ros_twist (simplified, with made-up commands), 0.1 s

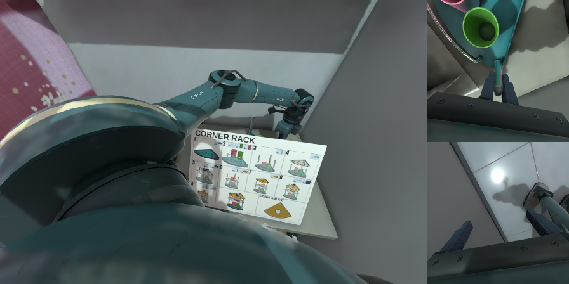R 32 -377 443, 1 -3 -100, -53 85 -3, 110. L 603 232 914, 0 0 -100, 100 -1 0, 15. Base. Head 52 46. Camera 79 63 1382, 43 55 -72, 78 -62 0

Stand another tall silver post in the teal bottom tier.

right_twist: {linear: {x: 0.000, y: 0.000, z: 0.000}, angular: {x: 0.00, y: 0.00, z: 0.00}}
right_gripper: {position: 0.110}
left_twist: {linear: {x: 0.000, y: 0.000, z: 0.000}, angular: {x: 0.00, y: 0.00, z: 0.00}}
left_gripper: {position: 0.036}
cmd_vel: {linear: {x: 0.000, y: 0.000}, angular: {z: 0.00}}
head: {pan: 0.00, tilt: 0.00}
